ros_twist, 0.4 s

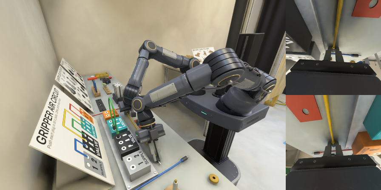R 559 -208 17, -2 -55 -84, 100 -3 -1, 13. L 570 164 16, 2 55 -83, -100 4 0, 13. Base. Camera 772 477 468, -40 -81 -42, -89 45 -4

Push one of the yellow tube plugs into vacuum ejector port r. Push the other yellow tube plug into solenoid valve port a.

right_twist: {linear: {x: -0.001, y: 0.000, z: 0.013}, angular: {x: 0.15, y: -0.01, z: 0.00}}
right_gripper: {position: 0.000}
left_twist: {linear: {x: 0.001, y: 0.000, z: 0.017}, angular: {x: -0.16, y: -0.01, z: 0.00}}
left_gripper: {position: 0.000}
cmd_vel: {linear: {x: 0.000, y: 0.000}, angular: {z: 0.000}}
